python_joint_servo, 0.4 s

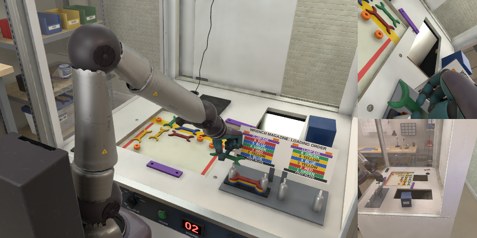R joints 14 7 -13 122 24 11 -47, 461 -184 97, 1 -24 -97, 99 -9 4, 3, tips 18 33 106, 18 58 108, 6 45 63, -10 43 57, -22 41 52. Torso joints 605. Base. Camera -337 -417 693, 78 40 -49, 46 -89 1
arm.servo_j([0.244, 0.127, -0.227, 2.125, 0.414, 0.191, -0.818])
arm.gripper.move(0.003)
arm.move_thumb(0.018, 0.033, 0.106)
arm.move_index(0.018, 0.058, 0.108)
arm.move_middle(0.006, 0.045, 0.063)
arm.move_ring(-0.010, 0.043, 0.057)
arm.move_little(-0.022, 0.041, 0.052)
torso.move(0.605)
base.move(0.000, 0.000, 0.000)

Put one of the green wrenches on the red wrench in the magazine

arm.servo_j([0.649, 0.230, -0.030, 2.017, 0.908, 0.330, -1.524])
arm.gripper.move(0.000)
arm.move_thumb(0.018, 0.038, 0.104)
arm.move_index(0.019, 0.052, 0.105)
arm.move_ring(-0.011, 0.043, 0.056)
arm.move_little(-0.021, 0.041, 0.051)
